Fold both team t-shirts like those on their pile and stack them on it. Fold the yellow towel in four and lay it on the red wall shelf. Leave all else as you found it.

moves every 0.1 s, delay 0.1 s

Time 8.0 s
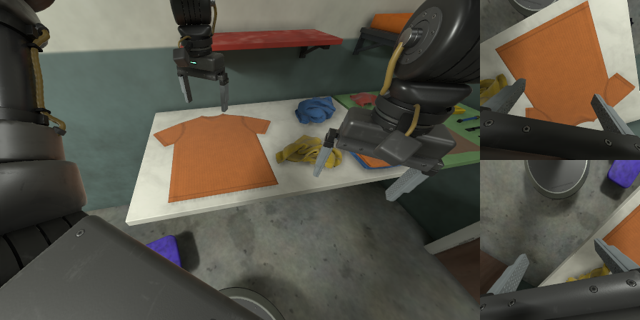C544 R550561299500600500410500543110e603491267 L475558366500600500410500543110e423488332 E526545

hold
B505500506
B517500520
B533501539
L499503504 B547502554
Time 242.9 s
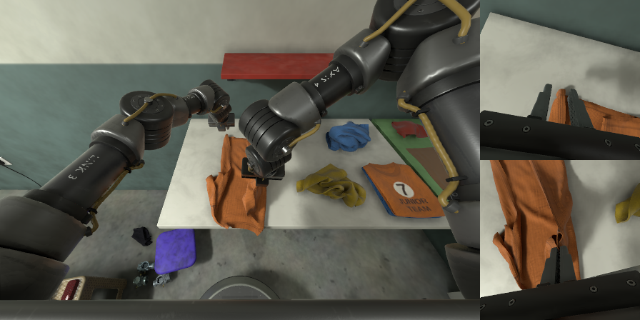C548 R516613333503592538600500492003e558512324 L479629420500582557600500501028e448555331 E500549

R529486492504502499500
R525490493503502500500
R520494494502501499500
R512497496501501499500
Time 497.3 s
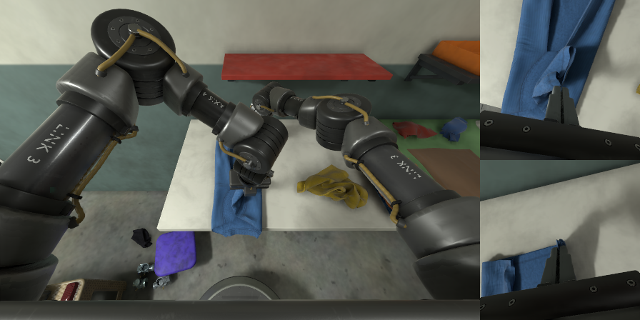C548 R517631415497584554600501504002e556556331 L504623329496595530600503506002e460523324 E500549

hold
hold
hold
hold
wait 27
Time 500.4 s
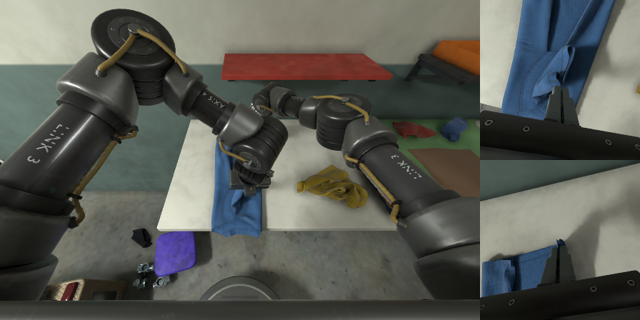C548 R517631415497584554600501504002e556556331 L504623329496595530600503506002e460523324 E500549

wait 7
R501499500 L504497499501501500500
R503499500 L508494499
R504499500 L513490498502502499500
R506499500 L516488498502502499500
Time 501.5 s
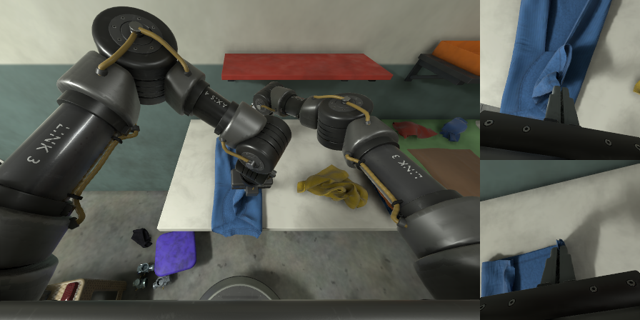C548 R518631415498584554600500504002e557556331 L506622329496595531600503505002e462522324 E500549

R506499500 L518486498502502498500
R507499500 L519486499502502499500
R507500499 L519487499502503499500
R507500499 L519490500502503499500
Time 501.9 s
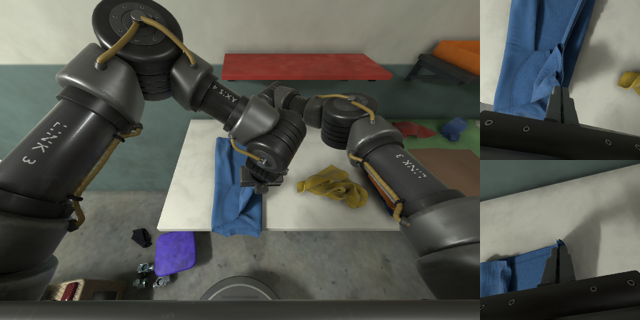C548 R520631415498584554600500504002e559556332 L514617329498594533600501502002e465519321 E500549

R507500499 L519492500502504499500
R507499500 L520493500502506499500e513494492
R507500500 L521493499502507499500
R506501499 L521494499501506499500
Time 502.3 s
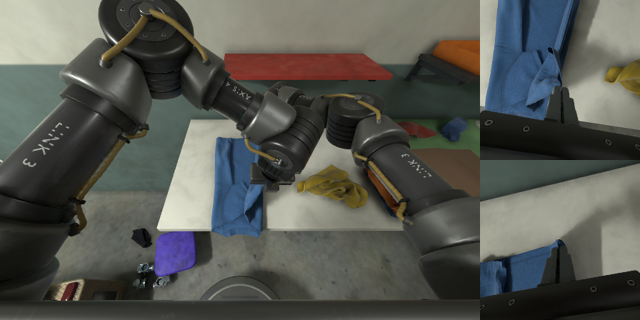C548 R523631415498584554600500504002e562555332 L521613329501593536600500496001e470517318 E500549

R506503499 L521495499501506500500
R506503500 L520496500501506500500
R505502500 L517497500501505500500
R503501499 L512498500501503500500
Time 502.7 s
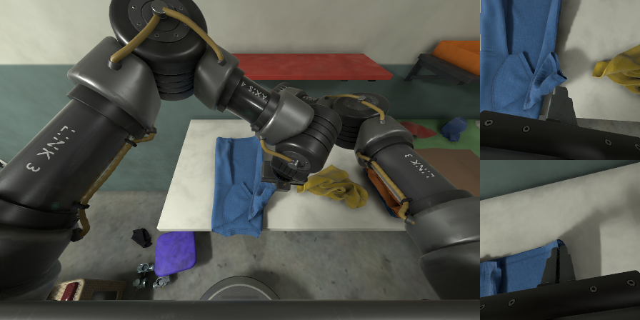C548 R525632415497584554600501504002e564556332 L529612328505593537599500488000e475516316 E500549

hold
R500500500 L502500500
L500500500
hold
